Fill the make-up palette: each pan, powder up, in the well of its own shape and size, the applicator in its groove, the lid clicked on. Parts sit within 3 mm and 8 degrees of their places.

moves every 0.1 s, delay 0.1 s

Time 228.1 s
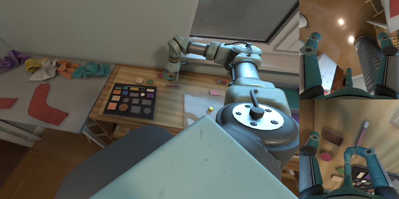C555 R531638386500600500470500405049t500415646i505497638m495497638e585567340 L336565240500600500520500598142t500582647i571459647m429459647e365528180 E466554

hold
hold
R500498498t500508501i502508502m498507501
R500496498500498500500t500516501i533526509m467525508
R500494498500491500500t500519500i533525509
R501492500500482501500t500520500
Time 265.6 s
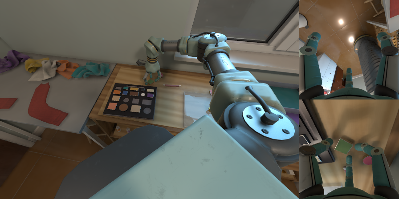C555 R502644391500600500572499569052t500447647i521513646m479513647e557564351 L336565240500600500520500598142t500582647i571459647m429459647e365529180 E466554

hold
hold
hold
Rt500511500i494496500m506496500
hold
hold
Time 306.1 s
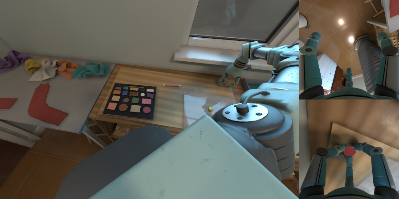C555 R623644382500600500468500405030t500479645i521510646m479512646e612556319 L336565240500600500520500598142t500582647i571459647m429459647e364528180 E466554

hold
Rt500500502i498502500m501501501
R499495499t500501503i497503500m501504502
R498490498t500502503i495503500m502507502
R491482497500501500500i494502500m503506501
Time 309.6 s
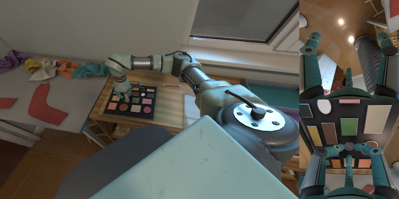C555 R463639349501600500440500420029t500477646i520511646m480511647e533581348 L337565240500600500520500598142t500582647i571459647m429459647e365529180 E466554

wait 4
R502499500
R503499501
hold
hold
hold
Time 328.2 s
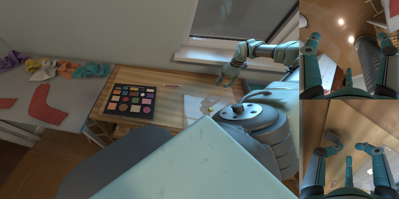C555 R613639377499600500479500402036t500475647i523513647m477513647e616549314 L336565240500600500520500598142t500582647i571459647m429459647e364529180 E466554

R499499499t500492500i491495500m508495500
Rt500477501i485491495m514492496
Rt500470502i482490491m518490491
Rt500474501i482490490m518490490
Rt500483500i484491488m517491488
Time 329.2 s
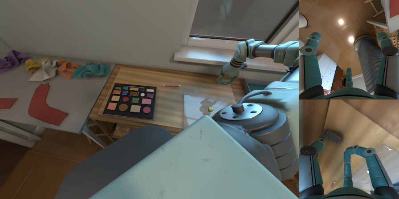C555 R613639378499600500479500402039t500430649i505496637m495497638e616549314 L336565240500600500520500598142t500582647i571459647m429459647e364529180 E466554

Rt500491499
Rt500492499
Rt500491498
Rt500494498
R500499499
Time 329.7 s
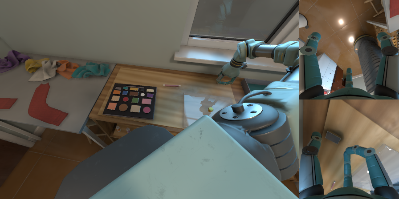C555 R613639378499600500479500402049t500416647i505496637m495497638e616549314 L336565240500600500520500598142t500582647i571459647m429459647e364529180 E466554

R501502499500501499500
R501504499
R501506499
R501506500
R501507500
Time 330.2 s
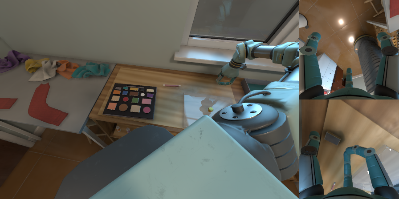C555 R613641378500600500478500402049t500415646i505496637m495497638e615550315 L336565240500600500520500598142t500582647i571459647m429459647e364529180 E466554

R501507499t500501500
R500506499
R500504498
hold
R500500497
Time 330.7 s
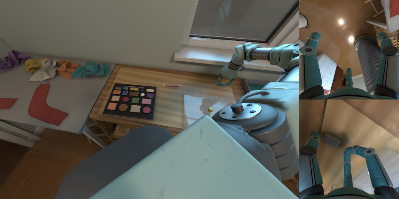C555 R614643378500600500478500402048t500416646i505496637m495497638e615551315 L336565240500600500520500598142t500582647i571459647m429459647e364529180 E466554

R499499495
R498499493t500499500
R498498492
R498498491
R499498491
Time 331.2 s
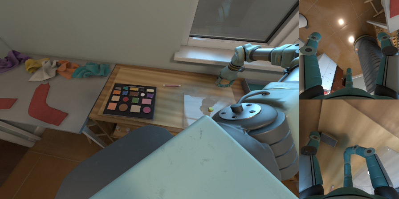C555 R613644376500600500478500402049t500415646i505496637m495497638e616550314 L336565240500600500520500598142t500582647i571459647m429459647e364529180 E466554

R499498491
R498499491
R498499491t500501500
R498499491
R499498491
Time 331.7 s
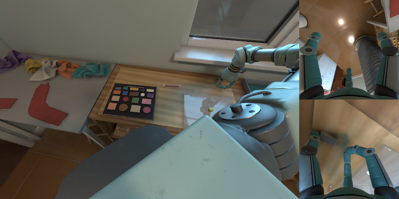C555 R612644372500600500478500402049t500416646i505496637m495497638e617547312 L336565240500600500520500598142t500582647i571459647m429459647e364529180 E466554

R499498491
R498499491
R498499491
R498499492
hold
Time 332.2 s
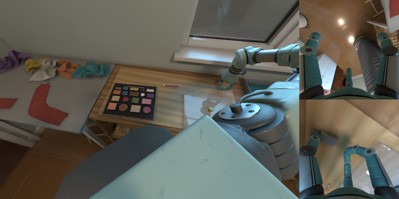C555 R612644370500600500478500402049t500416646i505496637m495497638e617546311 L336565240500600500520500598142t500582647i571459647m429459647e364529180 E466554

R500497497
R501494499
R501487499
R500480499
R500479499
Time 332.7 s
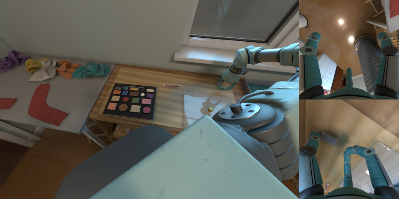C555 R612641369500600500478500402049t500416646i505496637m495497638e618543310 L336565241500600500520500598142t500582647i571459647m429459647e364529180 E466554

Re502498497
R500492499
hold
hold
hold
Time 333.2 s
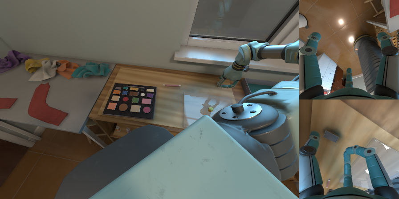C555 R612637369500600500478500402049t500416646i505496637m495497638e619542308 L336565241500600500520500598142t500582647i571459647m429459647e364529180 E466554

R500497499t500507501i503508503m498508502
R500496500500501500500t500519501i525521510m475521509
R501494502500508500500t500520500
R502493505500517500500t500519499
R503492509500530500500t500516499i509506501
R505493513500539500500t500516500
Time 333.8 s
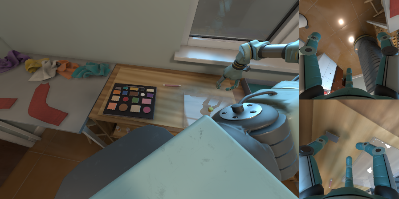C555 R612636370500600500468500405068t500440647i528516647m472517647e619542309 L336565241500600500520500598142t500582647i571459647m429459647e364528180 E466554

R506495516500545500500t500514500
R507497518500548500500t500512500
R507499519500549500500t500512500
R507501518500549500500t500503500i496498499m504497499
R506503517500548500500t500512497i483491494m517490494
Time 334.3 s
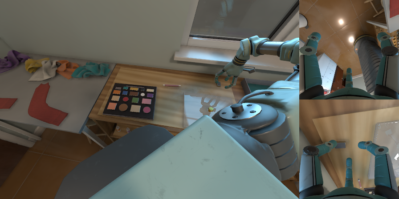C555 R614634377500600499418500442057t500460647i530517646m470518647e616547313 L336565241500600500520500598142t500582647i571459647m429459647e364529180 E466554

R505504514501548500500t500502500i499500500m501499500
R504506511501547500500t500511498i492495497m508495497
R503506507501545500500t500499501i510505503m490506503
R501505504500536500500
R501503501500527500500m492505502
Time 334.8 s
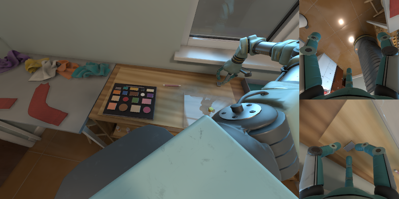C555 R616637382500600500400500504043t500468646i524514645m476514645e614552317 L336565240500600500520500598142t500582647i571459647m429459647e364529180 E466554

R500502500500516500500
hold
hold
hold
hold
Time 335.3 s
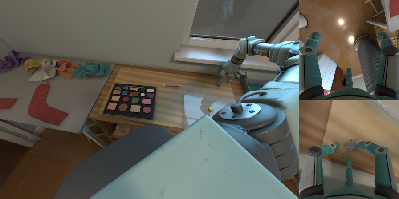C555 R616638383500600500403500522053t500465646i530517647m470517647e613553317 L336565240500600500520500598142t500582647i571459647m429459647e364529180 E466554

R500501498
R500505498
R500509498
R500512499500501499500
R501512499
R500510499
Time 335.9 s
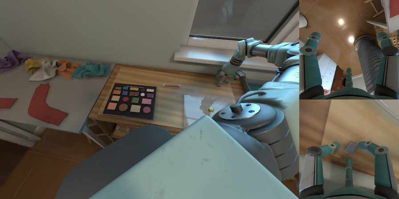C555 R616641383500600500403500523053t500465646i530517647m470517647e613555318 L336565240500600500520500598142t500582647i571459647m429459647e364529180 E466554

R500506499
hold
hold
hold
Rt500509500i493496500m507496500
Rt500510504
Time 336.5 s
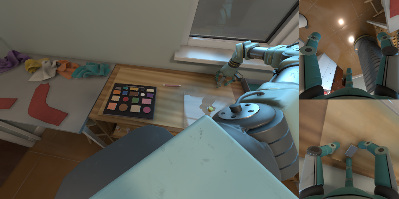C555 R616644383500600500403501523053t500465646i530517647m470517647e612556318 L336565240500600500520500598142t500582647i571459647m429459647e364529180 E466554

Rt500511504
Rt500514501i496498500m504498500
Rt500518497i494498499m506497499
Ri491497499m508496499
R501499498i490497498m510496498
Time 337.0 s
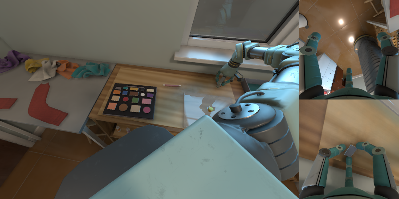C555 R616644383500600500403500523033t500484649i525514647m475514647e612556318 L336565240500600500520500598142t500582647i571459647m429459647e364529180 E466554

Rt500508498i488497497m512496497
Rt500511496i487496495m514496495
Rt500513494i486496494m515496494
hold
Rt500502498i498497498m502498498
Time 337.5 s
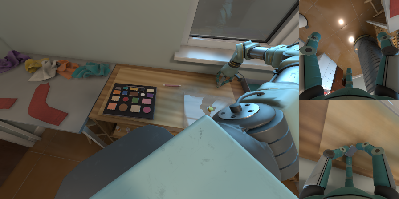C555 R616644383500600500403500523028t500492647i524516647m476515648e612555318 L336565240500600500520500598142t500582647i571459647m429459647e364529180 E466554

Ri497496498m503497498
Rt500495501i495494498m505496497
R499495499t500495501i493495497m507496497
R498490499i490496497m509497497
R491483499501498500500t500499501i488498497m510498498
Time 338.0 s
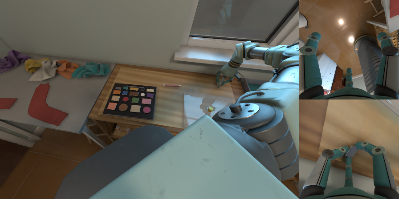C555 R616644382500600500403501523028t500489647i525511646m475512646e612555318 L336565240500600500520500598142t500582647i571459647m429459647e364529180 E466554

R480476498501494500500
R464473497500489501500
R448471497500484501500
R434474496500481501500
R425477496500479500500
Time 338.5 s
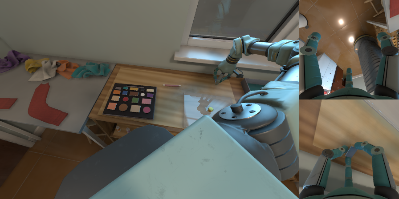C555 R604635382500600500401500511028t500489648i524510646m475512647e614551316 L336565240500600500520500598142t500582647i571459647m429459647e364528180 E466554

R420481496500478500500
R418484496500478500500
R417487496500478500500e480520524
R417489495500478500500
R416491495500478500500
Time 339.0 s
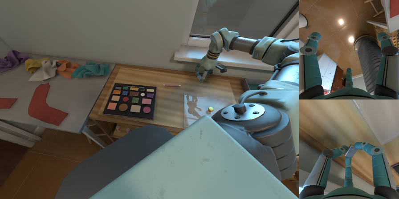C555 R572628381500600500402500481028t500489648i524510646m475512647e608557323 L336565240500600500520500598142t500582647i571459647m429459647e364528180 E466554

R416492495500478501500
R416494496500478501500
R416495496500478501500
R416497496500478500500
R416498495500478500500
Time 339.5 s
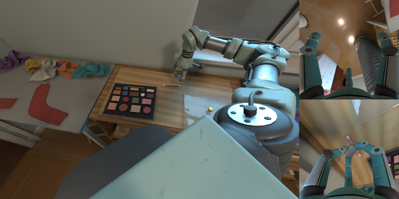C555 R538626379500600500412500452028t500489648i524510646m475512647e592566336 L336565240500600500520500598142t500582647i571459647m429459647e364529180 E466554

R416498495500479500500
R417499495500479500500
R417500495500478501500
R417502496500478501500
R416504495500478501500
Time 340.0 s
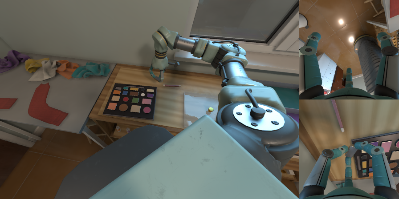C555 R505626378500600499431499428028t500489648i524510646m475512647e566570347 L336565240500600500520500598142t500582647i571459647m429459647e365529180 E466554

R416505495501478500500
R417507496501478500500
R418509496501478500500
R421511496500478501500
R426513496501478501500
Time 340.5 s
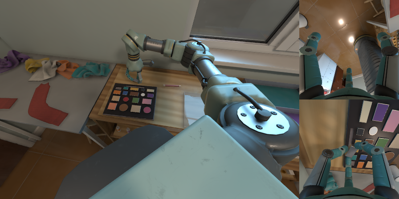C555 R471630376500600499456499410028t500489648i524510646m475512647e534571351 L336565240500600500520500598142t500582647i571459647m429459647e365529180 E466554

R437516496501479501500
R450518497501480501500
R465518498500482501500
R479515498500486501500
R491511499500490500500
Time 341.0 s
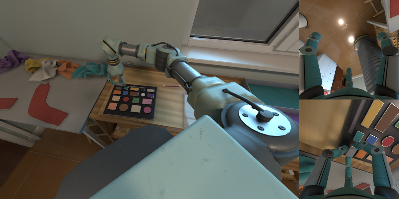C554 R452633378500600499481499402028t500489648i524510646m475512647e515569348 L338562244500600500521500598142t500582647i571459647m429459647e367525183 E466554

R497506499
R501502499501498500500
R501500499
hold
hold
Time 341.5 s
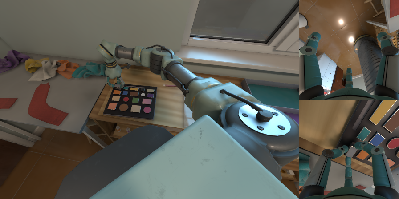C555 R447639375500600500489500401028t500489648i524510646m475512647e511573345 L337565240500600500520500598142t500582647i571459647m429459647e365529179 E466554

hold
hold
R503498499
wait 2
R502499500
hold
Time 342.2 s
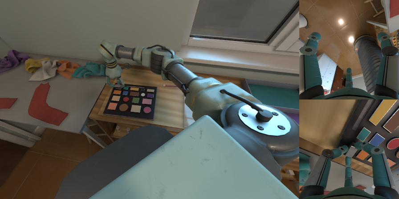C555 R447639375500600500489500401028t500489648i524510646m475512647e512573345 L337565240500600500520500598142t500582647i571459647m429459647e365529180 E466554

hold
hold
R502499497498503500500
R503500495496505499500
R503502495496505499500
R502503497
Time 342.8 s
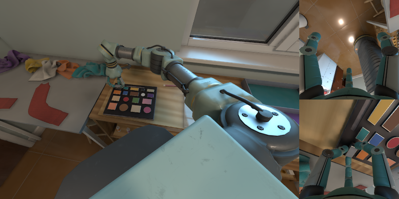C555 R448640374501600497485497401028t500489648i524510646m475512647e511574345 L337565240500600500520500598142t500582647i571459647m429459647e365529180 E466554

R502503499
R501503499
R502502499
R501502499
Rt500504498i498504500m503502499
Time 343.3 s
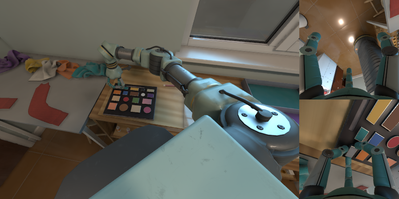C555 R448641374501600496484496401028t500489648i524510646m475512647e510574345 L337565240500600500520500598142t500582647i571459647m429459647e365529180 E466554

Rt500507497i498507500m505503499
R502501499t500509497i496509500m507505499
Rt500509497i494508499m510504498
Rt500506499i492504499m511502498
Rt500502500i490499497m512498497
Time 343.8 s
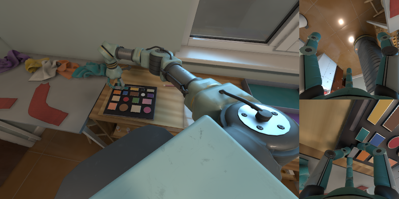C555 R447641374501600496484496401027t500497645i526519648m476517647e510574344 L337565240500600500520500598142t500582647i571459647m429459647e365529180 E466554

hold
hold
R502500499
hold
R502500500
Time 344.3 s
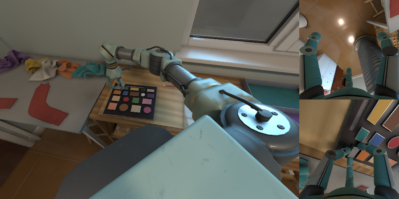C555 R447641374501600496484496401027t500496646i526518647m476517647e510575344 L337565240500600500520500598142t500582647i571459647m429459647e365529180 E466554

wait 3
R502499500
hold
hold
R502499500
hold
R502499500
hold
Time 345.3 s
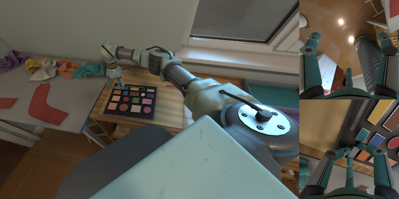C555 R448641375501600496484496401027t500496646i526518647m476517647e510574344 L337565240500600500520500598142t500582647i571459647m429459647e365529180 E466554

hold
R502499500500499500500t500494501i496493499m501495499
R502499501t500490501i494489498m502492499
Rt500488501i492485496m503489498
R501499501t500491500i489487495m506491497
Rt500496501i488492495m509496497
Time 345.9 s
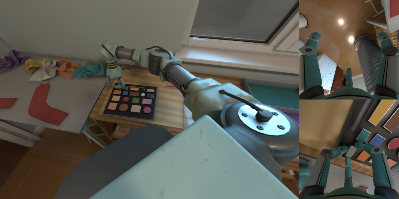C555 R448641375501600496485496401028t500485647i524506646m474508647e510574344 L337565240500600500520500598142t500582647i571459647m429459647e365529180 E466554

Rt500504501i488502497m512502497
R502499500
Rt500510499i500513501m504507500
Rt500513497i500517501m506508499
Rt500514496i500518500m509509499
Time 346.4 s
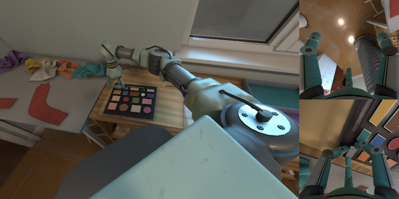C555 R448641375501600496485496401027t500494647i525515647m475515647e509574344 L336565240500600500520500598142t500582647i571459647m429459647e365529180 E466554

Rt500507498i496514499m510506498
Rt500494500i502509498m503507499
Rt500489499i505499498m499504498
Rt500489498i510487498m494501498
Rt500491501i505488500m491495499
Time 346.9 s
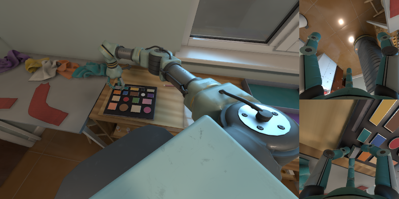C555 R451638378501600496484496401039t500490644i530524645m475523646e512571346 L338562244500600500521500598142t500582647i571459647m429459647e367525183 E466554

Rt500497502i500493501m491492500
Rt500501502i498490502m498496501
R502499501i497486502m502500501
Ri498483501m504502501
Ri499481500m503501501
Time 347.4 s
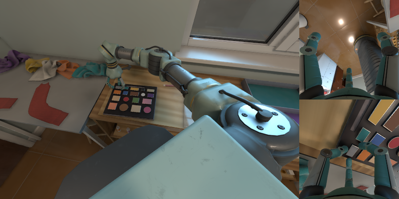C555 R448641375501600496484496401035t500489646i528511648m470518646e509574344 L337565240500600500520500598142t500582647i571459647m429459647e365529180 E466554

Ri501491499
Ri503505499m502500501
Ri501517498
Ri500519498m502500500
Ri502518498
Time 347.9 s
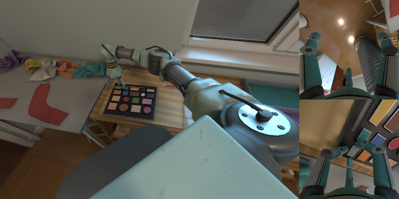C555 R448641375501600496485496401035t500489646i527517646m472518647e509574344 L337565240500600500520500598142t500582647i571459647m429459647e365529180 E466554

Ri502504500m502499499
R502496499i502497502
R502492499i501493502m501499499
R504487499501496500500i501493502m499500500
R509485500501489500500t500499500m498500500
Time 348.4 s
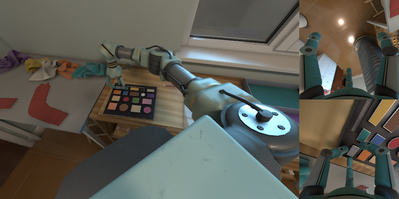C555 R448640375501600496485496401036t500489646i529519647m474517646e510574344 L337565240500600500520500598142t500582647i571459647m429459647e365529180 E466554

R518485500501478500500t500497501i500499500
R529486501500467501500m498500500
R540489501500458501500t500497500
R549490502500453501500t500498500
R555491501500451500500
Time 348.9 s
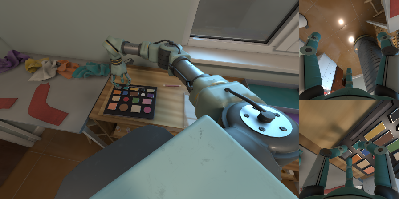C554 R462631379502600498528498404039t500485646i530516647m471518647e526566351 L338562244501600500521500598142t500582647i571459647m429459647e367525183 E466554

R558492502500450500500
R559494501500450500500
R559495502500450500500e553491503
R559495502500451501500m499499500
R559496502499451501500
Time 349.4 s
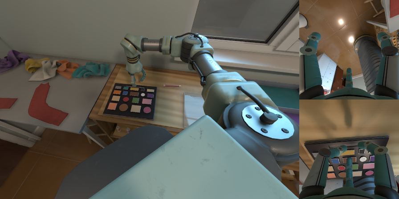C555 R479633377502600500579498439039t500485647i530517647m471518647e541565352 L336565240501600500520500598142t500582647i571459647m429459647e365529179 E466554

R560496502499451500500
R559497502500450500500
R559497502500450500500
R559498502500450501500
R559498502499450501500
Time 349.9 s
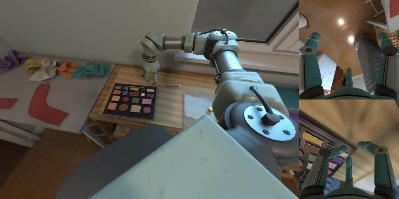C555 R505632378501600501599499510039t500485647i530517647m471517647e567559349 L336565240500600500520500598142t500582647i571459647m429459647e365529180 E466554

R559499502499450500500
R558500502499450500500
R558500502499450500500
R556500502499450500500
R553501502499450500500
